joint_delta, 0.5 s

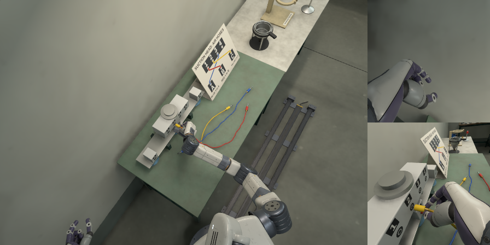R joints 41 10 -39 87 -11 -82 111, 708 -104 183, 59 33 -74, 49 -87 0, 0, tips 13 38 124, 16 57 125, 6 44 67, -10 40 59, -21 40 53. L joints -37 71 100 142 70 -90 121, 359 431 570, 90 -30 -33, -31 -95 2, 15, tips 15 -25 124, 15 -68 125, 6 -44 74, -10 -40 66, -21 -39 60. Torso joints 749. Base. Camera 86 80 1549, 42 -14 -90, -44 -89 -7

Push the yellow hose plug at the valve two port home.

R521478496454497525503500t505524490i505476489m500501496r499502497l500501498 L496497492495493510497501t500500500i500500500m500500500r500500500l501500500 B500500500
